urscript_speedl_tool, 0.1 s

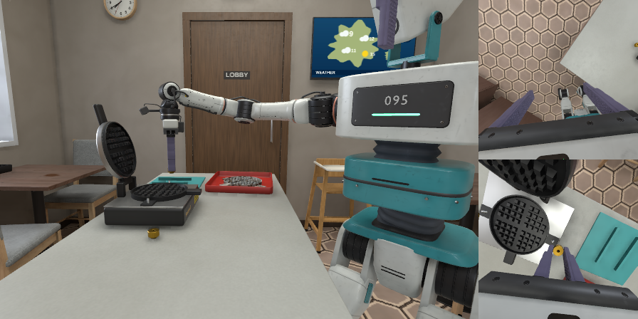R -237 170 917, 0 100 0, -26 0 96, 26. L 222 -97 282, 0 100 0, -67 0 74, 128. Base. Camera 290, 0 15 99, 100 -1 0

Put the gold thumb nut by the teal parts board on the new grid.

speedl(in_tool([0.022, -0.037, 0.014, 0.00, -0.01, -0.17]), a=5) # right
rq_move(255) # right
speedl(in_tool([0.000, 0.000, 0.000, 0.00, 0.00, 0.00]), a=5) # left
rq_move(0) # left
set_base([0.000, 0.000, 0.00])
